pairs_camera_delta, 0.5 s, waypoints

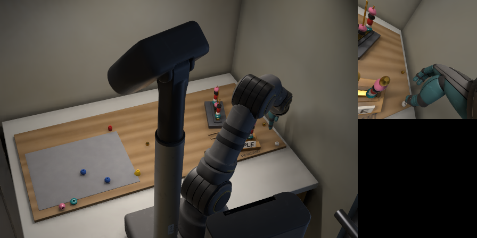R 322 11 1590, -5 75 66, 41 -59 70, 36, tips 13 15 105, 20 64 105, 6 64 105. Base. Camera 1160, 5 -74 -67

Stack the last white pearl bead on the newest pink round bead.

position x=+25 y=+54 z=+23 rotation rx=+1.3 ry=-6.1 rz=-5.9 grip=+1 thumb thumb_x=+0 thumb_y=+0 thumb_z=+0 index index_x=+0 index_y=+0 index_z=+0 middle middle_x=+0 middle_y=+0 middle_z=+0 | base forward=+0 left=+0 turn_left=+0.0
